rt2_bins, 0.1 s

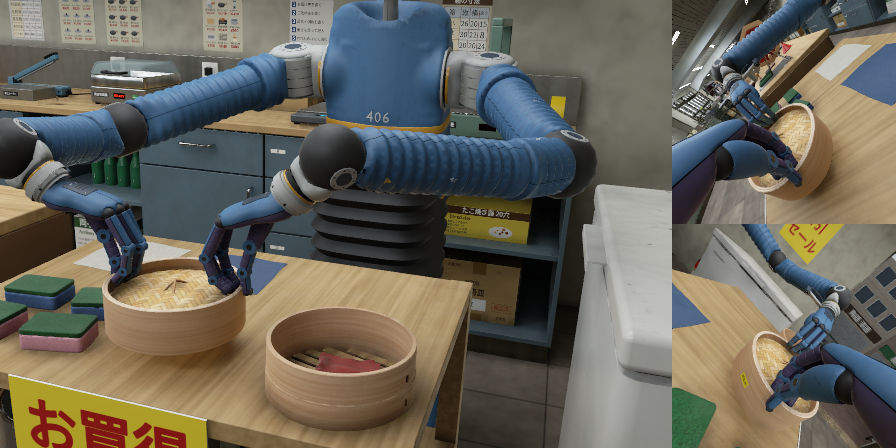R 931 -176 854, -3 26 -97, -12 96 26, 5, tips 15 34 144, 22 54 141, 6 54 141, -10 52 138. L 908 15 858, 2 -14 -99, -12 98 -14, 4, tips 15 -35 144, 22 -53 141, 6 -56 141, -11 -57 138. Camera 1719 409 1229, -91 -29 -30, -31 95 3

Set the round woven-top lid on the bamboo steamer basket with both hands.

0 128 132 140 128 128 128 255 128 128 128 128 128 128 128 128 128 128 128 128 129 132 139 128 128 128 255 128 128 128 128 128 128 128 128 128 128 128 128
